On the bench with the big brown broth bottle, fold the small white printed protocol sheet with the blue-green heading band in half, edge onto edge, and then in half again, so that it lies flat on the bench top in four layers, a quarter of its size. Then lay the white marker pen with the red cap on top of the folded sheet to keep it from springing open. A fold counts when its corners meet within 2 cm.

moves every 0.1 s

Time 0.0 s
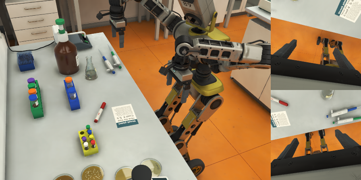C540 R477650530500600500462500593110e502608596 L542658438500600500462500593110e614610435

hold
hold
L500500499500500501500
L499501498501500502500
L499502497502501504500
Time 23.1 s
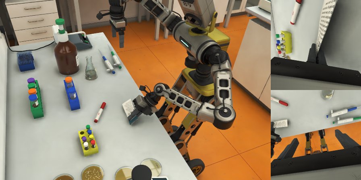C540 R477650530500600500462500593110e502608596 L494713451432570480568571519002e592676422

L496497499500501502512
L494494498
L494493498500500500518
L493493498
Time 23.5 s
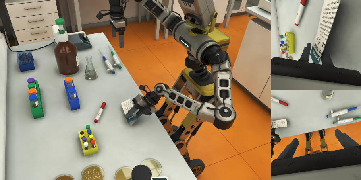C540 R477650530500600500462500593110e502608596 L492711451430569481566572519032e591676422

L494492498500500499518e493494500
L501491500
L509490503500499500500
L515484504500498500500
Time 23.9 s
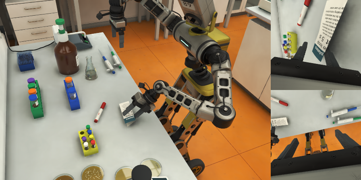C540 R477650530500600500462500593110e502608596 L492707451431569480567572519050e590673422

L518480506502496499500
L512485506507488496500
L503493505511480493500
L496498504513475491500
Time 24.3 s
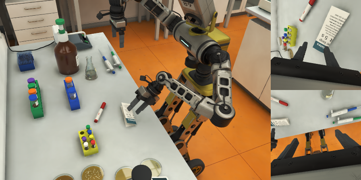C540 R477650530500600500462500593110e502608596 L497701453439575476566566537050e586672422

L493500504515473490496
L492501505515472490500
L492501506515471490500
L493500507515471491500e468497515
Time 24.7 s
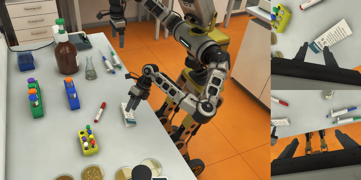C540 R477650530500600500462500593110e502608596 L494701455462589473549543576046e570674428

L493500507515472491497e473488512
L494501507515472490500e479480508
L495502509515472491500e481479508
L496504511515472491500e486485507
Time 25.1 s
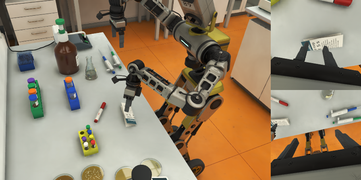C540 R477650530500600500462500593110e502608596 L491701459486598484515518597043e559666433

L498505511514473491495e488490507
L499504508511479493500
L499503506507487496500
L500502503504494498500
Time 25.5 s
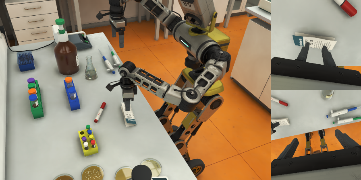C540 R477650530500600500462500593110e502608596 L491703463500600498484502599038e555665435

hold
hold
L501508497500498501500
L503517494500496501500
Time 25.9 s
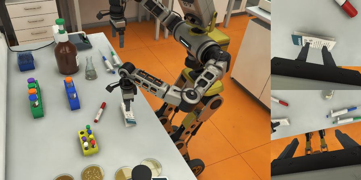C540 R477650530500600500462500593110e502608596 L491705463500600500481500598038e556666435

L504523492500496500500
L503524492500497500500
L502520496
L501514499
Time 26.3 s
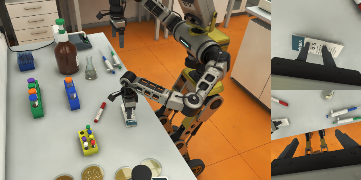C540 R477650530500600500462500593110e502608596 L492714460500600500477500597038e559670434

L500508500
L500505500
L500505500
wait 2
L500505500500500500492
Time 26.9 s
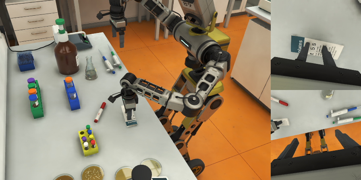C540 R477650530500600500462500593110e502608596 L492716460499600500477500597038e559671434

hold
hold
L500505499
L500503499
L500498499
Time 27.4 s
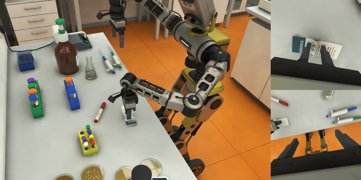C540 R477650530500600500462500593110e502608596 L492716460499600500477500597030e559671434

L500492500500500499503
L500487500
L500487500500500500527
L500490500
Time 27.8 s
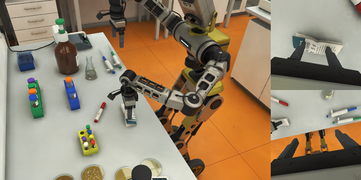C540 R477650530500600500462500593110e502608596 L492711460500600500477500597060e558669434

L500495500500500500535
hold
L500503501500500500520
L500507500
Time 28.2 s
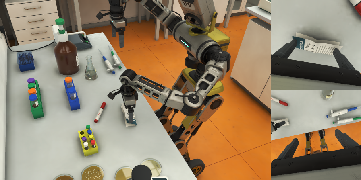C540 R477650530500600500462500593110e502608596 L492711460500600500477500597110e558669434

L500510500
L500511500
L500511500
L500510500
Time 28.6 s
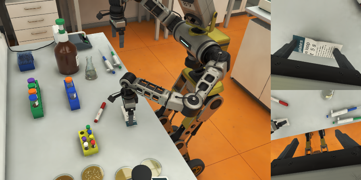C540 R477650530500600500462500593110e502608596 L492716460500600500477500597110e559671434

L500507500
L500505500
L500505500500500500490
hold
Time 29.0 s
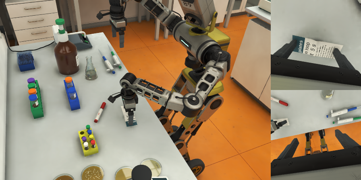C540 R477650530500600500462500593110e502608596 L492716460499600500477500597100e559671434

L500504500500500500490
L500504500500500499490
L500504499500500499490
L500504499500500500490
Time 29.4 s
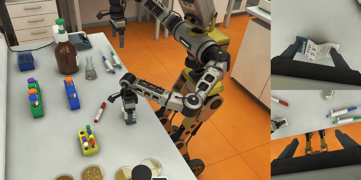C540 R477650530500600500462500593110e502608596 L492716460500600500477500597088e559671434

hold
L501504500
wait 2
L501503500
L501501500500500500490
L501499500500500500490
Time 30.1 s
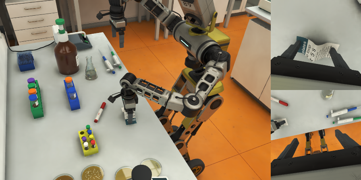C540 R477650530500600500462500593110e502608596 L492716460499600500477500597079e559671434

L500497500500500500490
L500496500
L500495500500500500490
L500495500
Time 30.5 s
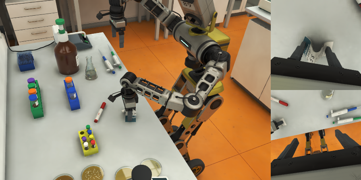C540 R477650530500600500462500593110e502608596 L492715460499600500477500597060e559671434

L500495500500500500490
L500495500e498495500
L500495500500500500490e499493499
L500494499e498495500
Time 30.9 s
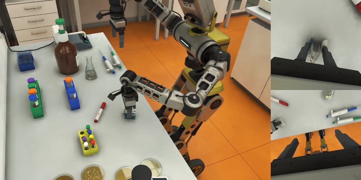C540 R477650530500600500462500593110e502608596 L492712460499600500477500597040e559669434

L500494500500500499490
L500494500500500500490
L500495500500500500490
L500496500500500500490
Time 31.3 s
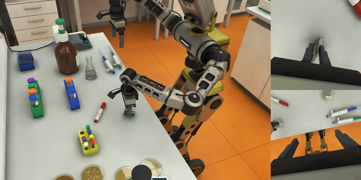C540 R477650530500600500462500593110e502608596 L492709460500600500477500597020e558668434

L500497500500500500490
L500498500500500500490
hold
L500500500500500500497
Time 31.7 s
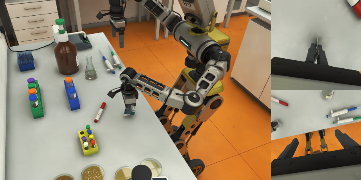C540 R477650530500600500462500593110e502608596 L492708460500600500477500597009e558667434

hold
L500500500500500500504
hold
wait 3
L499500501504498502500
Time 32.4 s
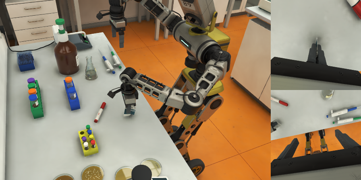C540 R477650530500600500462500593110e502608596 L492708460499600501477499597004e558667434

L499501502510496504500
L499501502517494508500
L498501503523493510500
L497501504526492511500
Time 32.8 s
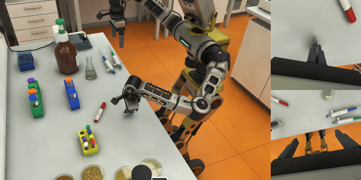C540 R477650530500600500462500593110e502608596 L491709461486595528469469590004e566672430

L497502504527492512500
L498502504526492512500
L498503503526491511500
L497506504526491511500
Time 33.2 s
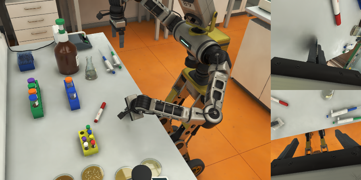C540 R477650530500600500462500593110e502608596 L490710463465573559468431565004e579681427

L497508503525492511500e526520501
L498507502519494509500
L499504501513496506500
L500499502507498503500
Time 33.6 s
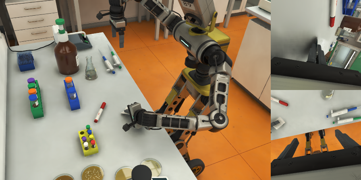C540 R477650530500600500462500593110e502608596 L490712464452551572473414542004e588688428

L500495501502499501515
L500493500
L501492499500500500524
L502492497
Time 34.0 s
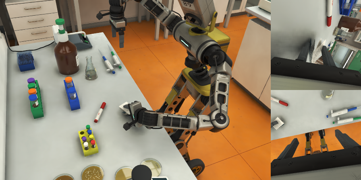C540 R477650530500600500462500593110e502608596 L490709463451550572473413542037e588688427

L503493496500500500514
L504495494
L506497490
L511498483
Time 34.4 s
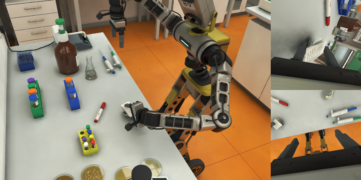C540 R477650530500600500462500593110e502608596 L492707460451550572473413542051e590686426

L515498478499501499500
L515495478496500497500
L513491480492500495503
L511486485487501491500
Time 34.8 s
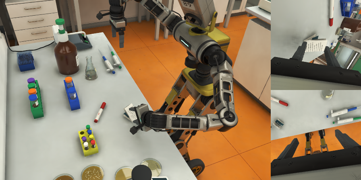C540 R477650530500600500462500593110e502608596 L499704450455559567468419549054e594682424

L508483489483500488504
L505485491484499490500
L504490494489500493500
L502495497495500496500
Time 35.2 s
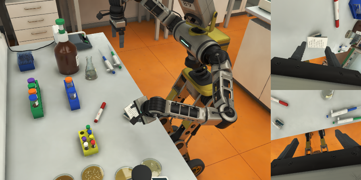C540 R477650530500600500462500593110e502608596 L501699447463576554458435563058e591675422

hold
hold
L500501500500500500503
hold
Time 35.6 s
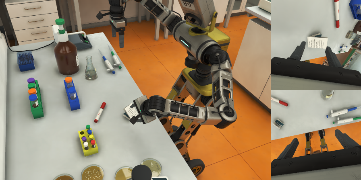C540 R477650530500600500462500593110e502608596 L501698447464577553457436564061e590674422

hold
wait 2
L495500502499498499500
L489500505497495497497
L479501509493490494500
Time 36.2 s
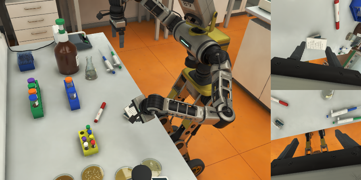C540 R477650530500600500462500593110e502608596 L498698448464579550454438564061e588674422

L470501513490486491500
L463501516488483489497
L460501517486480488494
L459501517485479488500
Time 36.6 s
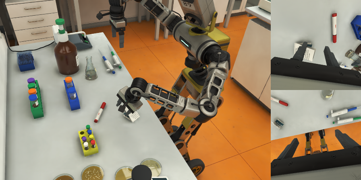C540 R477650530500600500462500593110e502608596 L483699454468591526430459558052e568671428

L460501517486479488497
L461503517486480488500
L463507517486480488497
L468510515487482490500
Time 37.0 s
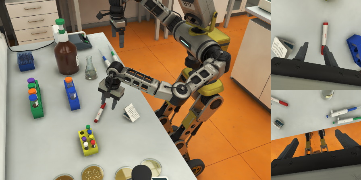C540 R477650530500600500462500593110e502608596 L466701462483599498409485538046e544663447

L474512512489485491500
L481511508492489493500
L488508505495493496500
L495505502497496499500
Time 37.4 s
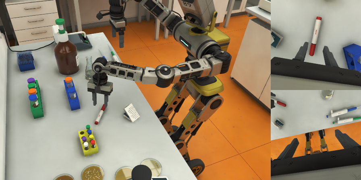C540 R477650530500600500462500593110e502608596 L457705466496599483403500523046e531658469

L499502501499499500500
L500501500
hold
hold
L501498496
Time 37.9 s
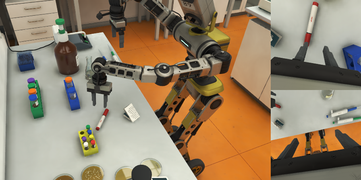C540 R477650530500600500462500593110e502608596 L457705466496598482402500522046e531658470

L502496492
L504494485500501500500
L507494478500502500500
L508497475
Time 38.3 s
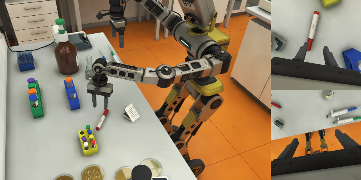C540 R477650530500600500462500593110e502608596 L459703460495598482403500523046e533657464

L507502477500502500500
L505505484
L503507491e502500493
L501505496
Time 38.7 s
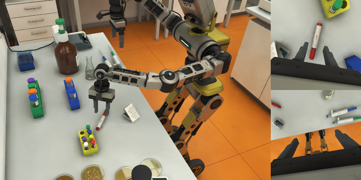C540 R477650530500600500462500593110e502608596 L461705452495598483403500525046e535658459

L500502499500500500500
hold
L500500500
L500500500500500500497
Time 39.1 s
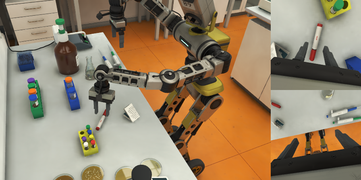C540 R477650530500600500462500593110e502608596 L461705452495598483403500525046e536658459

L500505499
L499511498500500500494
L499517497
L499520497500501500500
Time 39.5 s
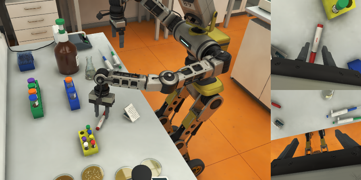C540 R477650530500600500462500593110e502608596 L461711451495598483403500525038e535660459

L499517497
L499511498
L500505499
L500502499500500500497
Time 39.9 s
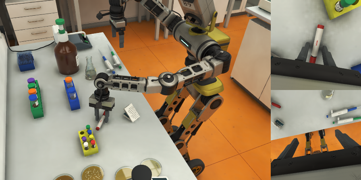C540 R477650530500600500462500593110e502608596 L461715450495598483403500526038e535663460

L500500499500500500474
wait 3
L500500500500500500495
hold
hold
L502494501
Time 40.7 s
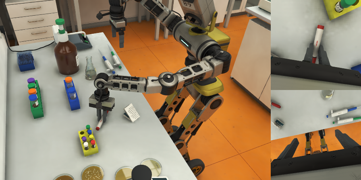C540 R477650530500600500462500593110e502608596 L461715450495598483403500526016e535663460

L505486502500501500500
L513477502500503500500
L521471503500505500500
L531471505501509500500
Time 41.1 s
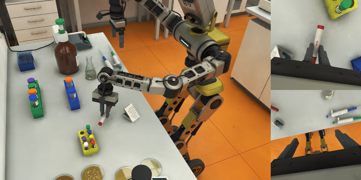C540 R477650530500600500462500593110e502608596 L466706451494598482405499530016e540661451

L540474507501512499500e529496463
L546479508500514499500e531496465
L547483508500515499500e534495468
L545491508501515499500e532493473
